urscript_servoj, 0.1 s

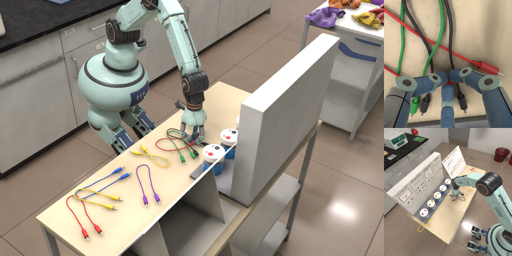R joints 28 35 91 7 44 -75, 459 -255 18, 0 0 -100, 73 68 0, 8, tips 0 -9 145, 11 4 145, -13 7 147. Torso joints 205. Base. Camera 1003 -1303 984, -37 70 -61, 88 48 2
servoj([0.4825, 0.6144, 1.5949, 0.1152, 0.7735, -1.3069])
rq_move(241)
set_thumb([0.000, -0.009, 0.145])
set_index([0.011, 0.004, 0.145])
set_middle([-0.013, 0.007, 0.147])
set_torso([0.205])
set_base([0.000, 0.000, 0.0000])

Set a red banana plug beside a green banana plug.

servoj([0.4839, 0.6180, 1.5953, 0.1154, 0.7705, -1.3085])
rq_move(255)
set_thumb([0.000, -0.007, 0.145])
set_index([0.008, 0.002, 0.144])
set_middle([-0.009, 0.005, 0.146])
